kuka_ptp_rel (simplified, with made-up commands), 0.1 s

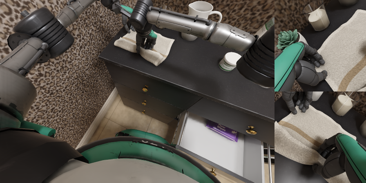R joints 89 3 -89 76 52 -81 95, 552 117 872, -11 19 -98, 95 -27 -16, 26, tips 15 26 125, 21 66 125, 4 68 125, -13 67 122, -28 63 109. L joints 84 24 -65 32 99 -65 -40, 696 206 868, -13 -16 -98, -75 66 0, 16, tips 15 -31 124, 21 -62 126, 4 -62 125, -12 -63 121, -27 -65 109. Torso joints 222. Base. Head 14 55. Camera 131 17 1251, 43 14 -89, 24 -97 -4

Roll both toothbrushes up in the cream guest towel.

R: PTP_REL {A1 0.06, A2 0.09, A3 -0.41, A4 0.68, A5 -0.69, A6 -0.21, A7 0.64}
R: GRIP(24.8)
L: GRIP(17.2)
